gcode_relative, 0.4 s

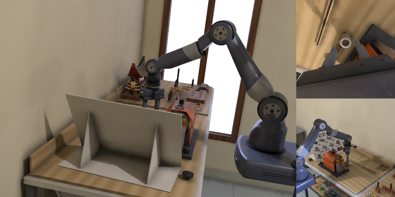R 575 -110 108, 0 0 -100, -73 -69 0, 54. Base. Camera 350 1411 634, 15 -95 -28, -98 -18 9

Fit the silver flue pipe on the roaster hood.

G91 G1 X-0.5 Y-0.3 Z-3.5
